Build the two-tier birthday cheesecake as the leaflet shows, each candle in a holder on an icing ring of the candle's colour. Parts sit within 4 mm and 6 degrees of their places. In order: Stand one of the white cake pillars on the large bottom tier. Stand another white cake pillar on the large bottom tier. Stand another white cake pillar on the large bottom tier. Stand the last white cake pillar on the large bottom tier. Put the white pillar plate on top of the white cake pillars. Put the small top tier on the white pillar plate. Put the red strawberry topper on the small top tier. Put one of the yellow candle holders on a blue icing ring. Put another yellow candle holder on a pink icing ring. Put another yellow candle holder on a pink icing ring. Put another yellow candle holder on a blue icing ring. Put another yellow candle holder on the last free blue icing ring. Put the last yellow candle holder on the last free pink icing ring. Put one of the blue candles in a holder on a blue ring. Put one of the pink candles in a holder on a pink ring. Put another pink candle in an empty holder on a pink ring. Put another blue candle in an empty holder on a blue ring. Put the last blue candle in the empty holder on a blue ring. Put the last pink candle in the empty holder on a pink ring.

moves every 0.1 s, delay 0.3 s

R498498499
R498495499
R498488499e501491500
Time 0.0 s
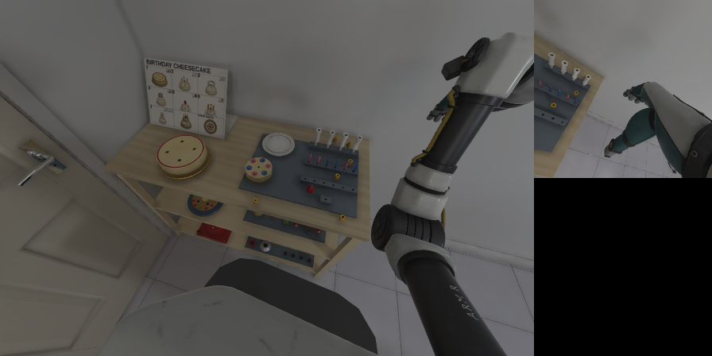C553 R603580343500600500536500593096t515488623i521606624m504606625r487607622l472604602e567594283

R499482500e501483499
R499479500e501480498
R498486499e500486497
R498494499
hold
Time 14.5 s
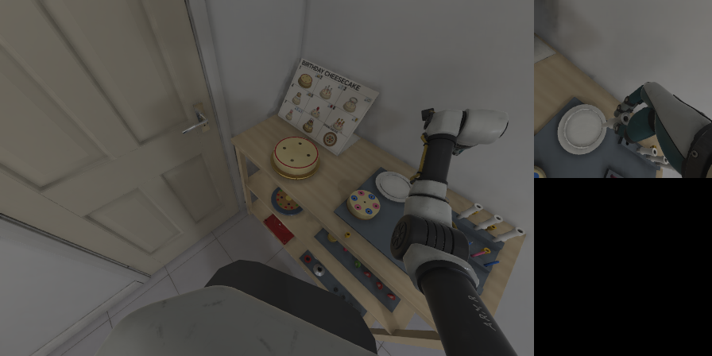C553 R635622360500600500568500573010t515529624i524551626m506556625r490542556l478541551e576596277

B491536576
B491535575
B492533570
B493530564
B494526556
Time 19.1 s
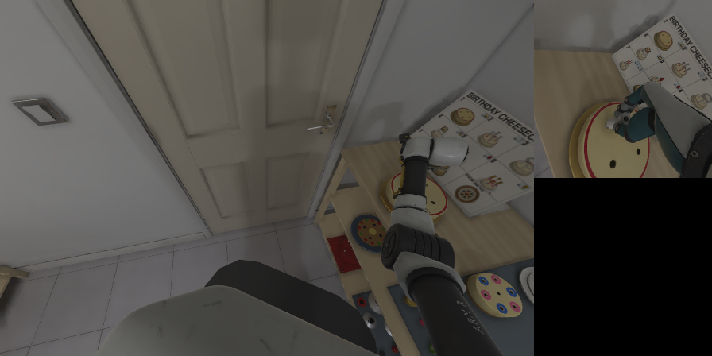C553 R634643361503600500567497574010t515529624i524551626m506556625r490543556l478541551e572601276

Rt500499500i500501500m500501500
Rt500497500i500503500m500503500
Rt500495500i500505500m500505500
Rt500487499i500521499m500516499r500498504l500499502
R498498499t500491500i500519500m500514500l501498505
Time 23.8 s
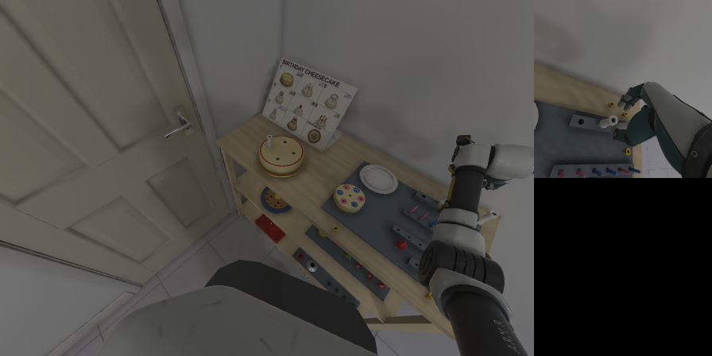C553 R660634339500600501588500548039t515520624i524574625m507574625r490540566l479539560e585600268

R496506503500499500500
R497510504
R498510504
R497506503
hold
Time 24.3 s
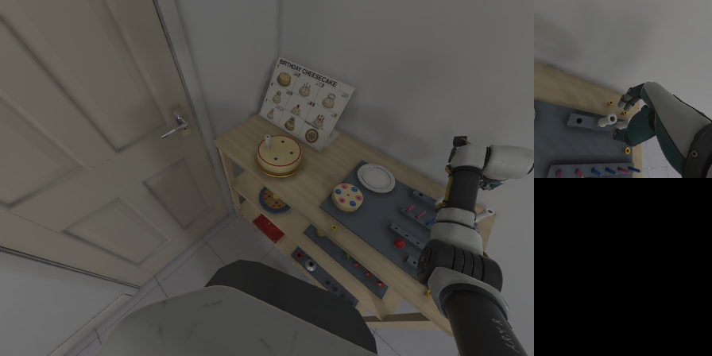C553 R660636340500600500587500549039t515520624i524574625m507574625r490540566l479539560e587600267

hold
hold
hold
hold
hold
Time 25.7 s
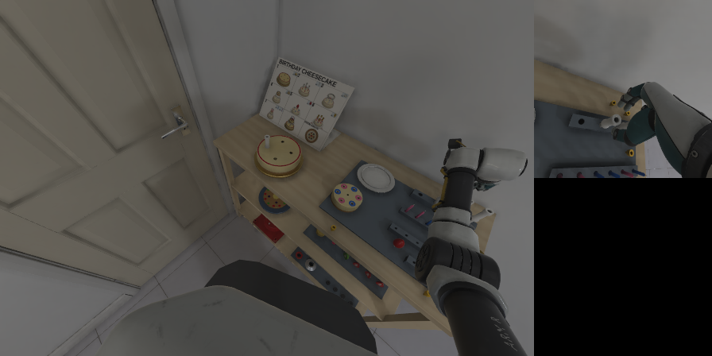C553 R659639341500600500587500549039t515520624i524574625m507574625r490540566l479539560e586600268

R499518499
R498515500
R498510500
hold
R498500499
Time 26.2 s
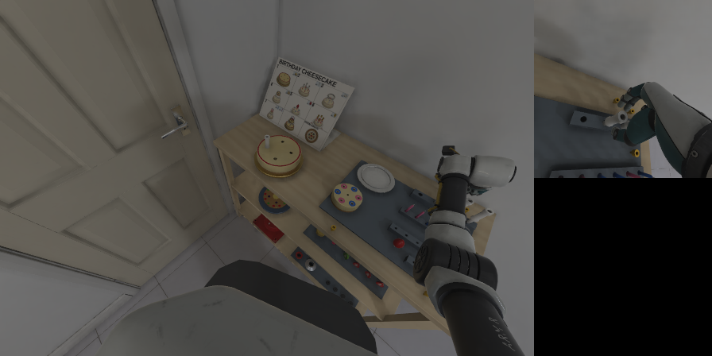C553 R659646341500600500587500549040t515520624i524574625m507574625r490540566l479539560e585600268

R498498499
Rt500505500i500495500m500495500
hold
Rt500505500m500495500
Rt500504500i500495500m500495500
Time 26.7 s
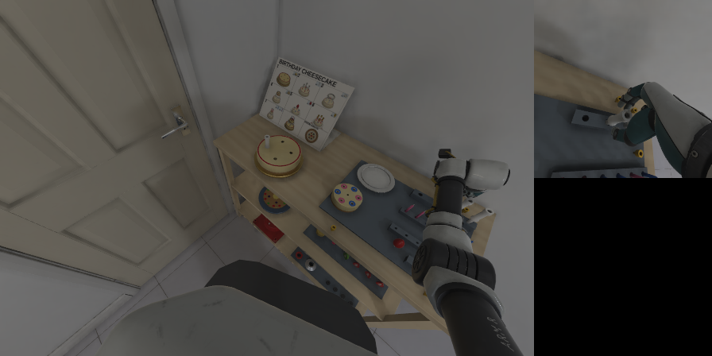C553 R659648341500600500587500549039t515520624i524574625m507574625r490540566l479539560e585601268

Rt500504500i500495500m500495500
Rt500504500i500495500m500495500
Rt500504500i500495500m500495500
Rt500504500i500495500m500495500
Rt500504500i500495500m500495500
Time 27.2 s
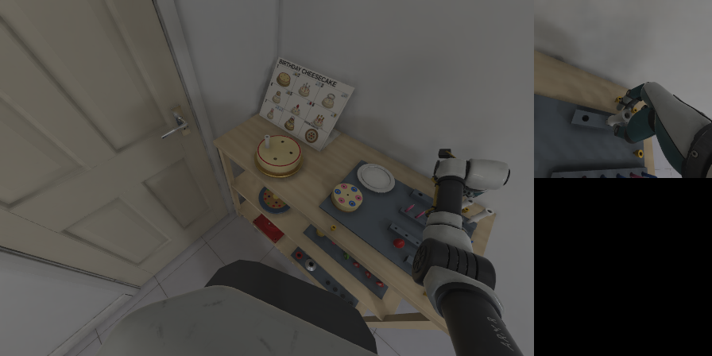C553 R659648341500600500587500549024t515527624i524565625m506566625r490540566l479539560e585601268

Rt500504500i500495500m500495500
Rt500499500i500495500m500499500
Rt500499500i500495500
R499496499i499494500
R499491499t500507499i499499500m500496499
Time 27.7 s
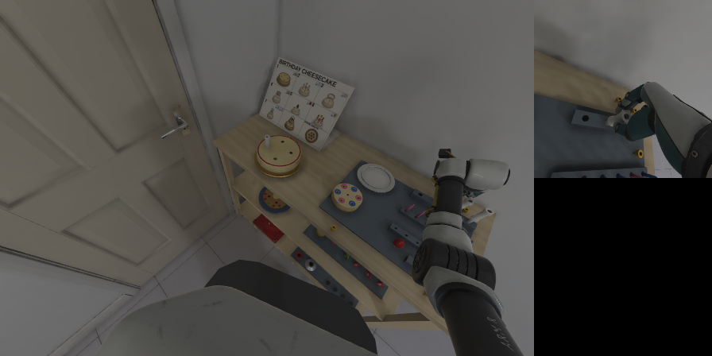C553 R659648341500600500587500549014t515530625i524558626m507560626r490540566l479539560e585601268

R499482499t501513497i499498498m500494498r500500497l500500498
R497472500t501509498i500501499m500496499l500500497
R493467503500499500500t500508498i500499499m499495498r500500497
R487467507i499498499r500500497l501500497
R479471512499498500500t500508498i499497499m499494497r500500497
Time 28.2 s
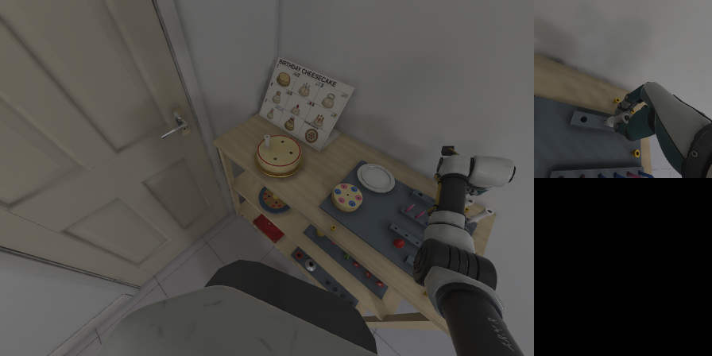C553 R659644341500600500587500549011t515531625i524555625m507560626r490540565l479539559e585601267

R472475516499497500500l501501498
R472481516500497500500r500500497l500500498
R477487513500498500500
R486492507t499509498r500501497l500501498
hold
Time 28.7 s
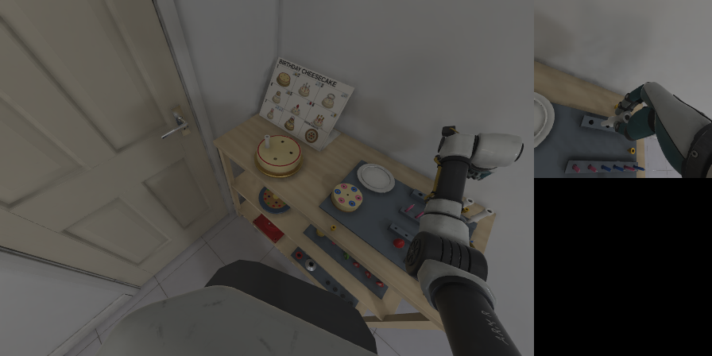C553 R650630346500600500586500552011t516532625i523555625m506560626r490540561l479539555e582599271

R498498500
R499498500
Ri500498499r499501499l500501499
hold
hold
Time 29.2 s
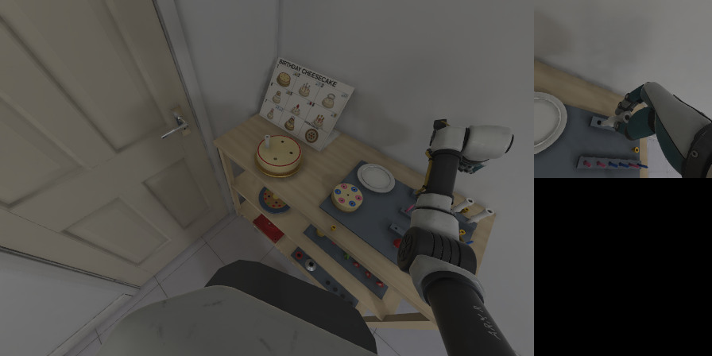C553 R646628349500600500585500552011t515532625i523555625m506560626r491541558l479540552e579599273

R498498499
R497498499
hold
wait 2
B500501503
B501504512
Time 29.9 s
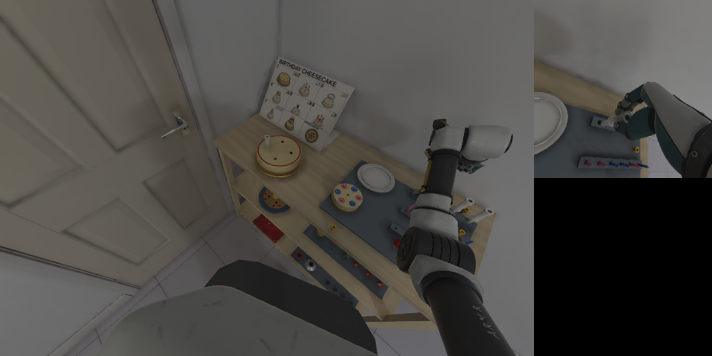C553 R645628349500600500585500553011t515532625i524555625m506560626r490542557l479541552e579599273

B501509526
Rt499508497i499499500m500493497r500501499 B502514540
B502518551
R497497501 B503521561
B502524569
B502525574
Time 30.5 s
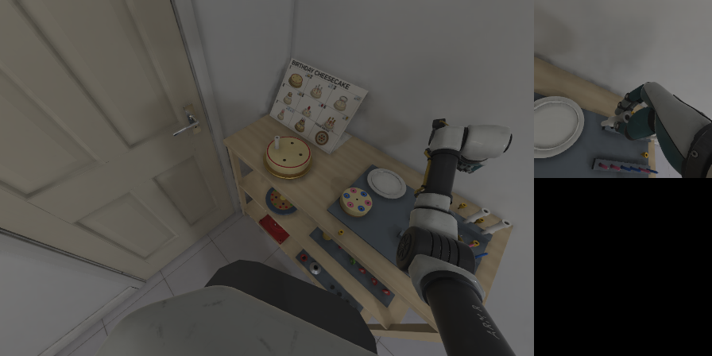C553 R645628350500600500585500553011t515532625i524555625m506560626r490542557l479541552e577599274

B502526577
B503526576
B503525572
B503523567
B502520559
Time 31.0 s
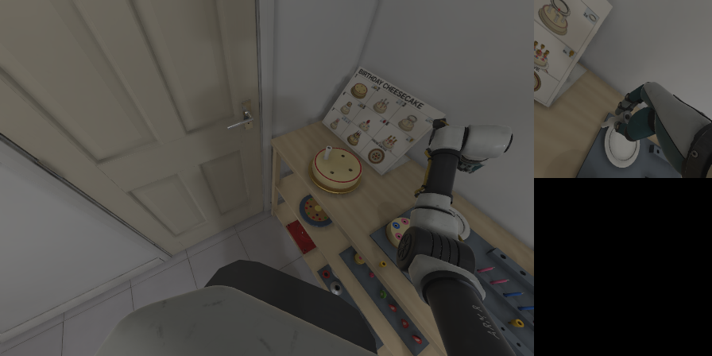C553 R645628349500600500585500553011t515532624i523555625m506560626r490543556l479541551e578599273

B502517549
B501512536
B501507521
B500503509
hold
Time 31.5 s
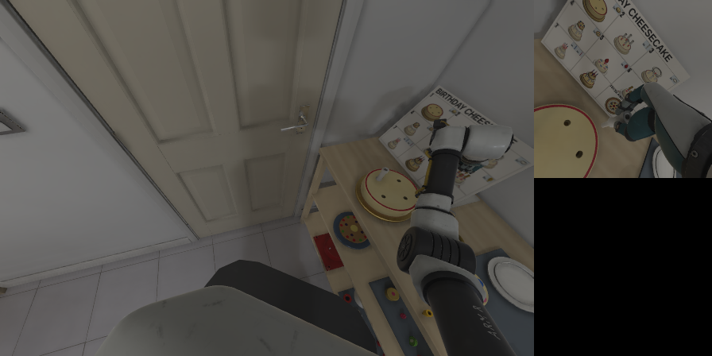C553 R646628349500600500585500552011t515532624i523555625m506560626r490543556l479541551e579599273

hold
hold
hold
Rt498507498i500499500
hold
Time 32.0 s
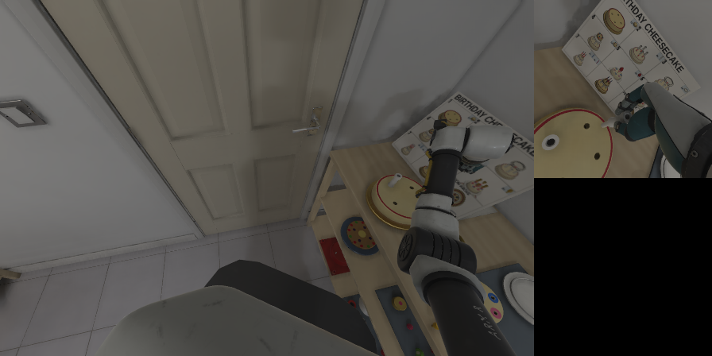C553 R646628349500600500585500552011t515532624i523555625m506560626r490543556l479541551e579599273

hold
R498498499
R495499501
R490499505500499499500
R485502509500498497500t500508498m500492496
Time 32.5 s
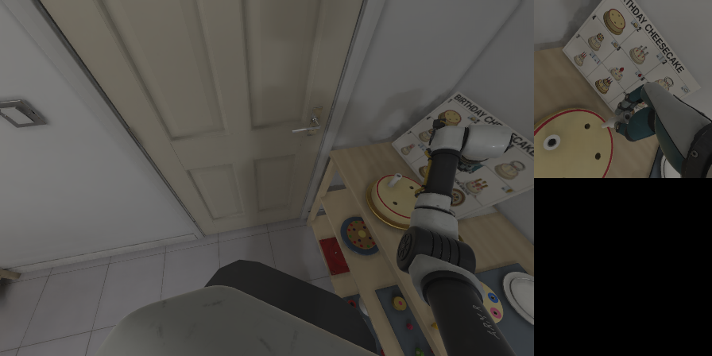C553 R646628349500600500585500553011t514532624i523555625m506560626r490543556l479541551e579599273

R482505511500497497500
R484508509500498498500
R490508505501499498500t500509498
R494506501
Rl500500499
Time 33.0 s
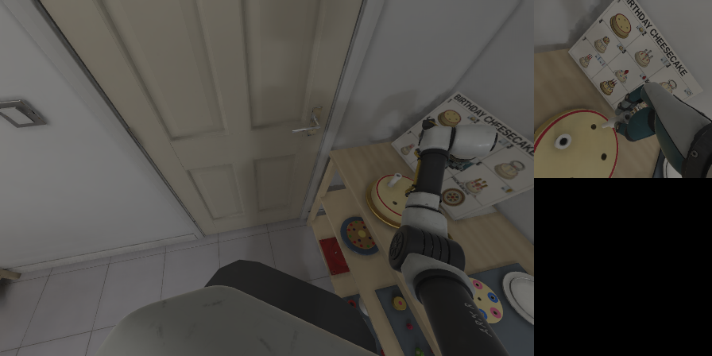C553 R640630353503600500584498555011t514532624i523555625m506560626r490543556l479541551e575600275

hold
hold
R498501500499500501500
R498505500
R498506500499500501500
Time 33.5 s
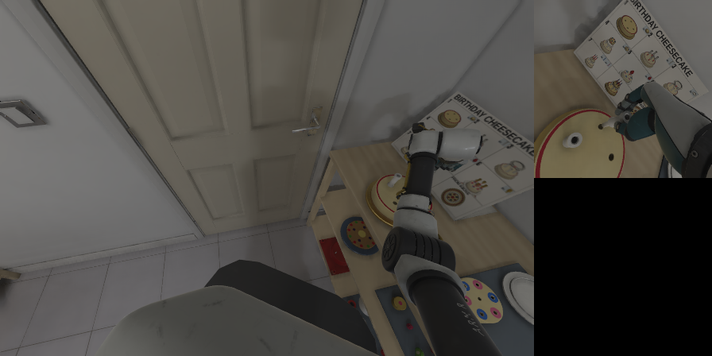C553 R638632354504600501583496555011t514532624i523555625m506560625r490543556l478541551e573602274

R498506499
R498507499
R498508498
R498505499
hold
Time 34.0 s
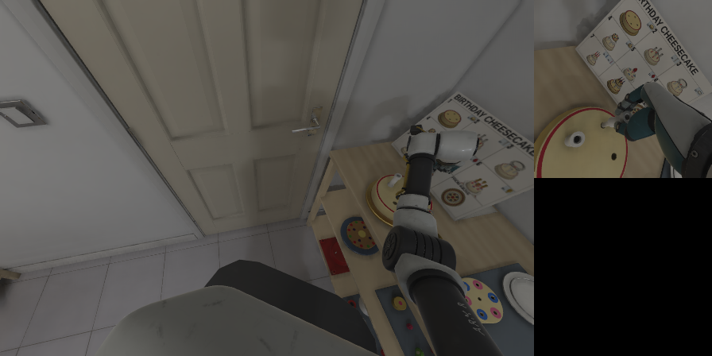C553 R638636354503600499583498555011t514532624i523555625m506560625r490543556l478541551e573602275

hold
hold
R499506499500500501500
R500515499501500502500
R500518499
R500515500
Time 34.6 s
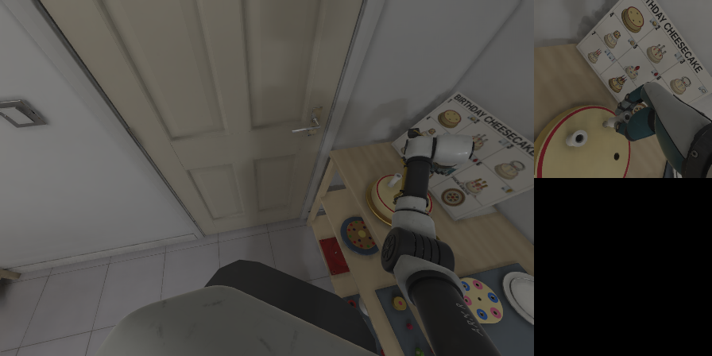C553 R638638354503600499583498555011t514532624i523555625m506560625r490543556l478541551e572602274

R499510500
R499504500t500507498m499494497
R499501499t500502499m500498499
Rt500499500i500501500m500501500
Rt500497500i500504500m501503500
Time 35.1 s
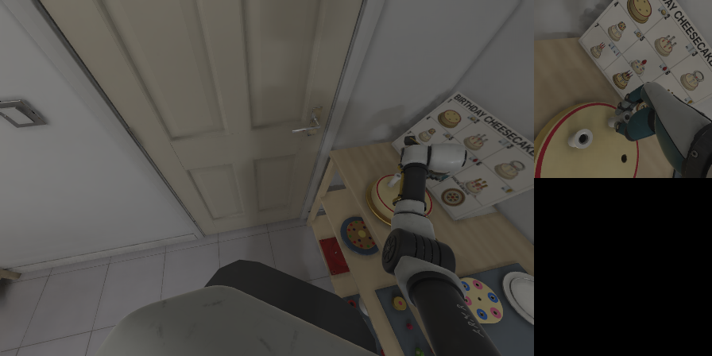C553 R638646354501600500583500555011t514532624i523555625m506560625r490543556l478541551e573603274

Rt500495500i500506500m500505500
Rt500488500i500517500m500513500r500500503l500499503
Rt501491500i500514500m500510500r500499504
Rt501496500m500506500r500498507l501498506
Rr500499504l501499503
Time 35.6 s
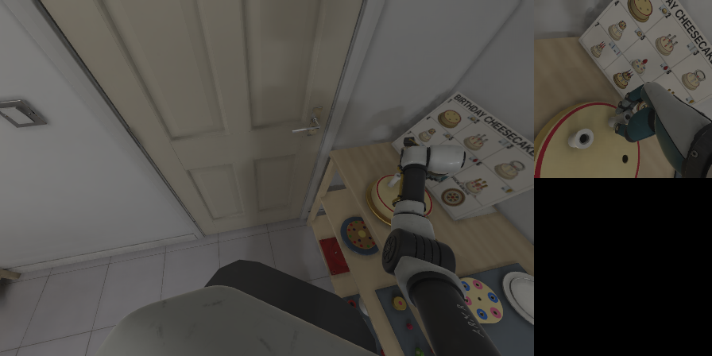C553 R638647354501600500583499555017t514529624i523558625m507563625r490543556l478541551e573603274

Rr500500504
R498498500r500500502l500500502
Rr500500502
R499497500r500500502
R499492499r500500502l500500502
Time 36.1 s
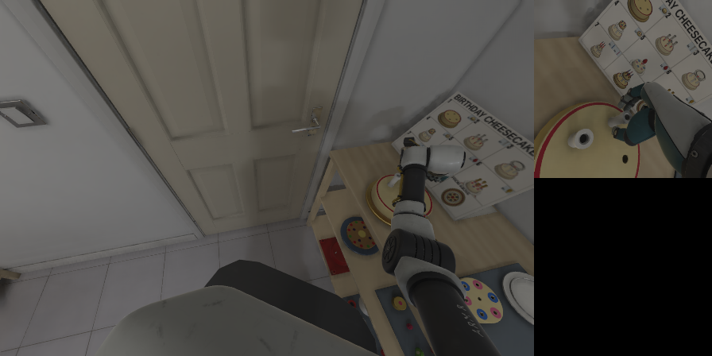C553 R638647354501600500583499555036t515521624i523572625m507572625r490541563l479539556e573603274

R499486499
R500477498r500499501
R502469497500499500500l501500501
R506468494
R512473490500498500500t500498500i500502500m500502500
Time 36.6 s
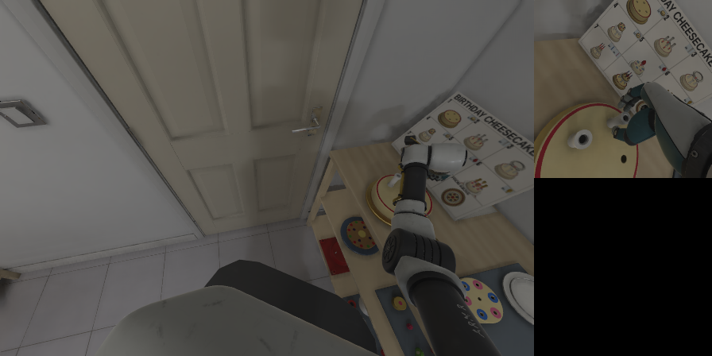C553 R638645354501600500583499555036t515522624i523572625m507572625r490541566l478539559e573603274

R523481484500496500500
R532486478500495501500
R535491476500495501500
R534492477500495500500
R526494482500496500500
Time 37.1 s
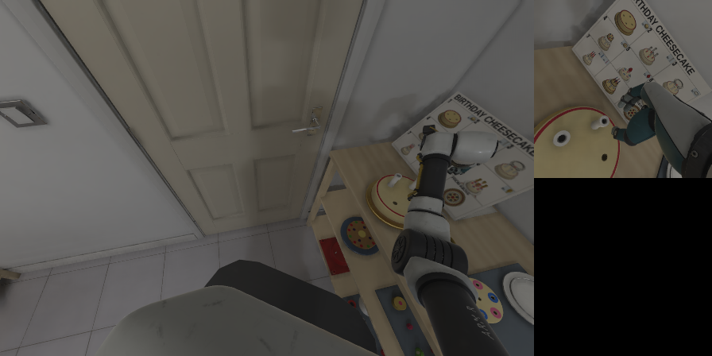C553 R644632350501600500581499558038t515520624i523574625m507573625r490540566l479539560e578601272

R518495487500497500500
R508497493
R502497497
hold
hold
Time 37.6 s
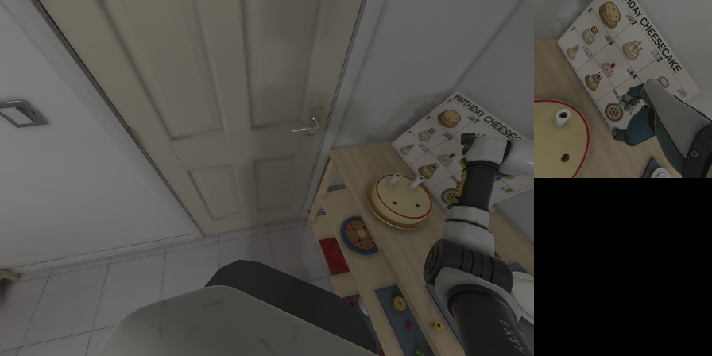C553 R660629341500600500576500564039t515520624i523574625m507574625r490540566l479539560e589598266

hold
B499499497
B498494488
B496488474
B493482460
B490476449
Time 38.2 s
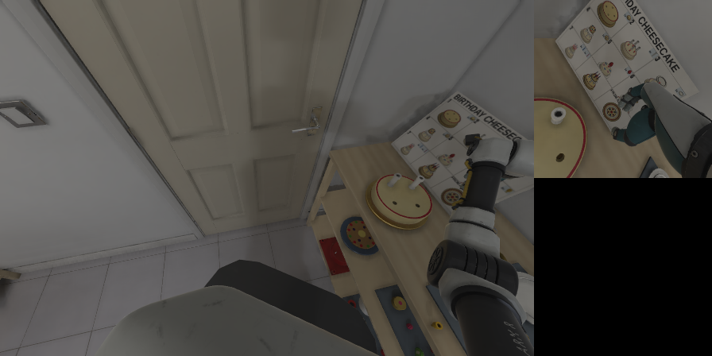C553 R661629340500600500576500565039t515520624i523574625m507574625r490540566l479539560e590598266

B488471439
B486468431
B485467427
B484466423
B485467425
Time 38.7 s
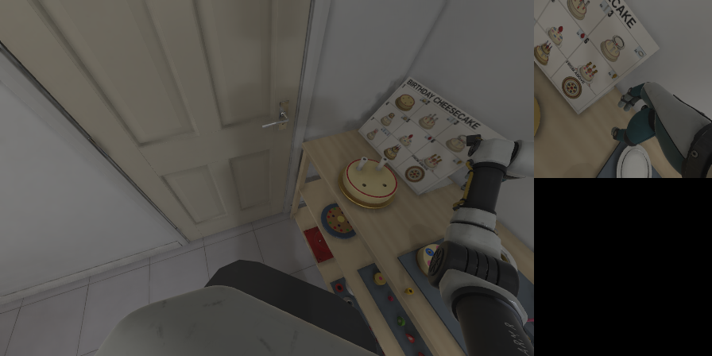C553 R661629339500600500576500565039t515520624i523574625m507574625r490540566l479539560e591598264

B485467427
B486470433
B488474442
B491479453
B494484465
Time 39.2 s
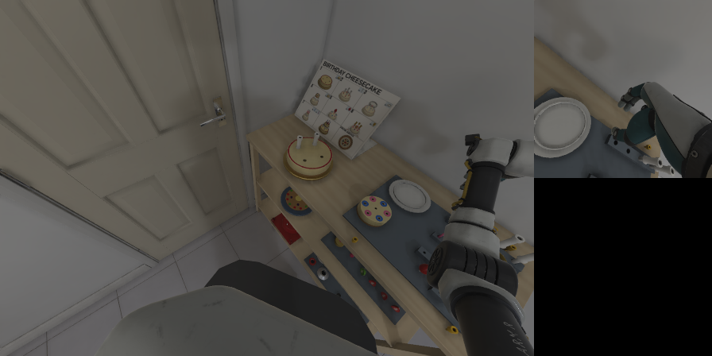C553 R660629340500600500576500565039t515520624i523574625m507574625r490540566l479539560e590598266

B497490479
hold
hold
hold
hold
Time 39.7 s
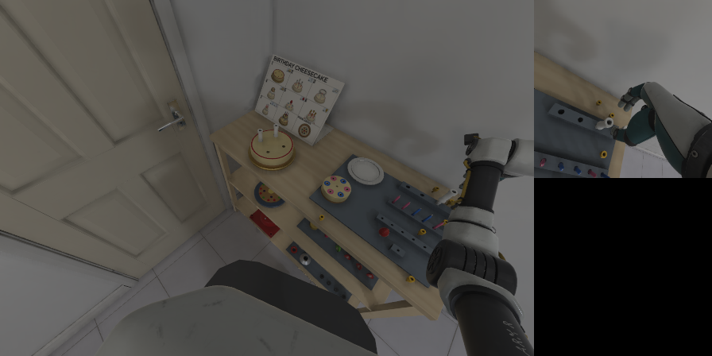C553 R660629341500600500576500565039t515520624i523574625m507574625r490540566l479539560e589598267

hold
hold
hold
hold
hold
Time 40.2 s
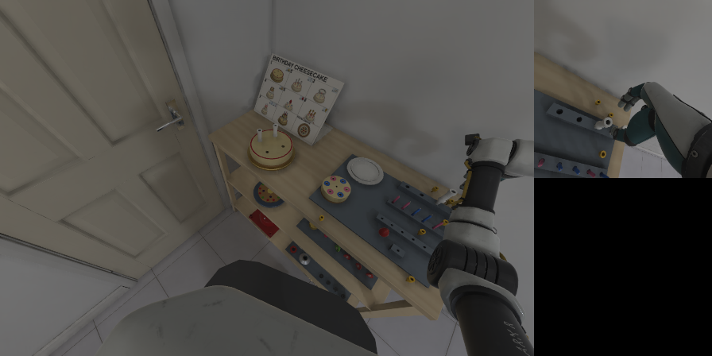C553 R661629340500600500576500565039t515520624i523574625m507574625r490540566l479539560e590598266

R498502500
R498506500
R498514500
R498518501
R497518501
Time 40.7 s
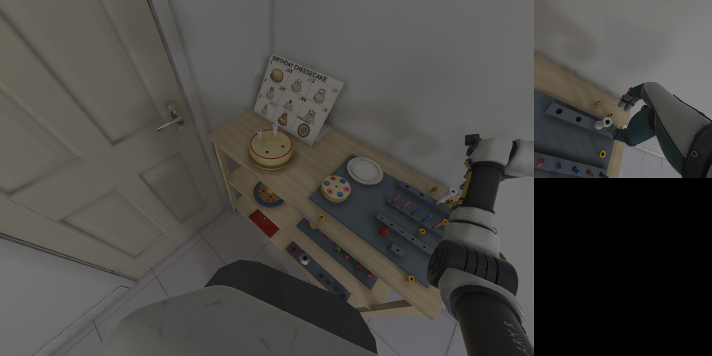C553 R661630340500600500576500565039t515520624i523574625m507574625r490540566l479539560e590598266

R496512501
R497506500
hold
hold
hold
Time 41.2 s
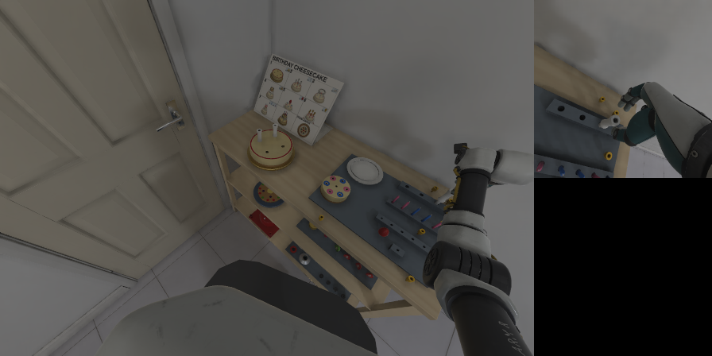C553 R660638341500600500576501565039t515520624i523574625m507574625r490540566l479539560e588600266

hold
R498504499
R498510499
R497515499
R497515499
R497514499
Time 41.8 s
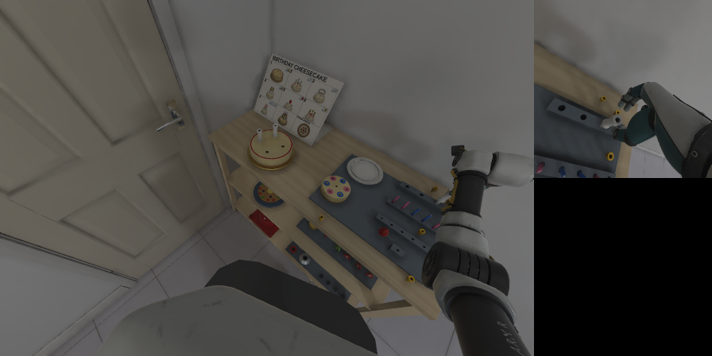C553 R660641341500600500576500565039t515520624i523574625m507574625r490540566l479539560e588600266

R498510499
R499505499
hold
hold
Rt500506500i500496500m500495500
